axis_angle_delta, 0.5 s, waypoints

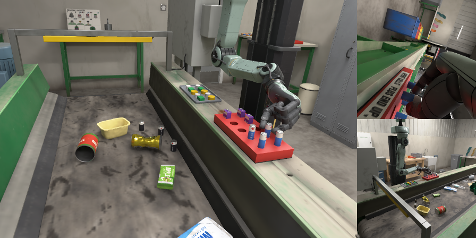R 189 472 259, 83 42 -37, -44 90 3, 10, tips 20 35 149, 21 75 150, 8 54 77, -14 51 68. Base. Camera 681 1051 590, -30 -86 -41, -95 30 5

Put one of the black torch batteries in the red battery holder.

position: 0.0 0.0 0.0; gripper: 1.6; thumb: 0.0 -0.4 -0.1; index: -0.1 0.7 -0.1; middle: 0.0 -0.2 1.1; ring: 0.0 -0.3 1.2
base: 0.0 0.0 0.0
